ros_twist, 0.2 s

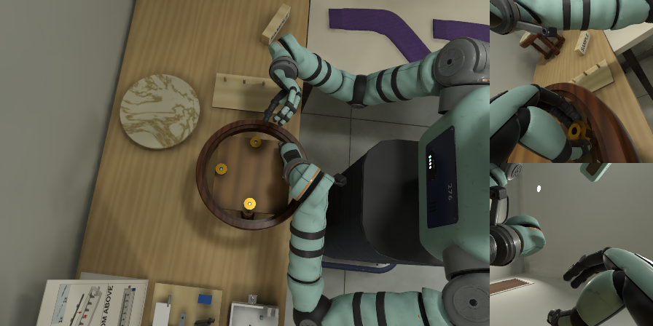R 444 -91 1147, 42 90 -9, -46 30 83, 39, tips 12 14 104, 20 65 105, 5 66 105. L 387 -46 984, 0 0 -100, -42 91 0, 23, tips 13 -22 104, 20 -57 105, 6 -58 105. Base. Camera 484 191 1841, 1 -25 -97, -99 -11 2

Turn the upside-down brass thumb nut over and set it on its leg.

right_twist: {linear: {x: 0.000, y: 0.000, z: 0.000}, angular: {x: 0.00, y: 0.00, z: 0.00}}
right_gripper: {position: 0.039}
right_thumb: {thumb_x: 0.000, thumb_y: 0.000, thumb_z: 0.000}
right_index: {index_x: 0.000, index_y: 0.000, index_z: 0.000}
right_middle: {middle_x: 0.000, middle_y: 0.000, middle_z: 0.000}
left_twist: {linear: {x: 0.001, y: -0.003, z: 0.056}, angular: {x: 0.00, y: 0.00, z: 0.00}}
left_gripper: {position: 0.007}
left_thumb: {thumb_x: 0.000, thumb_y: -0.005, thumb_z: -0.002}
left_index: {index_x: -0.002, index_y: 0.010, index_z: -0.001}
left_middle: {middle_x: 0.000, middle_y: 0.006, middle_z: -0.001}
cmd_vel: {linear: {x: 0.000, y: 0.000}, angular: {z: 0.00}}
